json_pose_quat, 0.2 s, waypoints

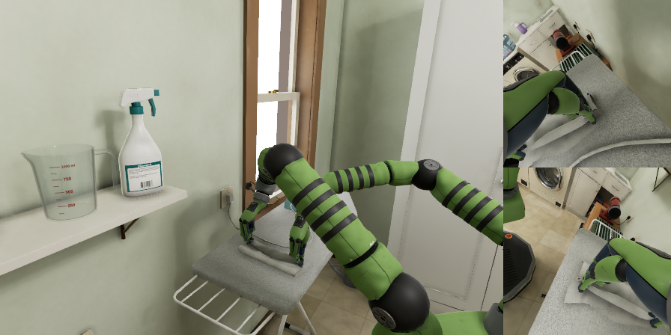R 438 309 912, 5 -6 -100, -64 77 -8, 0, tips 16 33 146, 15 49 144, 7 35 72. L 603 446 913, 6 -7 -100, 64 -77 9, 0, tips 17 -33 146, 16 -49 145, 7 -36 68. Camera -413 670 1487, 94 -21 -27, -21 -98 1
{"right": {"position": [0.438, 0.309, 0.912], "rotation": [0.014, -0.339, 0.940, -0.039], "gripper": 0.000, "thumb": [0.016, 0.033, 0.146], "index": [0.015, 0.049, 0.144], "middle": [0.007, 0.035, 0.072]}, "left": {"position": [0.603, 0.446, 0.913], "rotation": [0.041, 0.940, 0.339, 0.015], "gripper": 0.000, "thumb": [0.017, -0.033, 0.146], "index": [0.016, -0.049, 0.145], "middle": [0.007, -0.036, 0.068]}}

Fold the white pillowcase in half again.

{"right": {"gripper": 0.001, "thumb": [0.015, 0.024, 0.146], "index": [0.015, 0.058, 0.143], "middle": [0.007, 0.035, 0.074]}, "left": {"thumb": [0.015, -0.024, 0.147], "index": [0.016, -0.058, 0.144], "middle": [0.007, -0.034, 0.077]}}
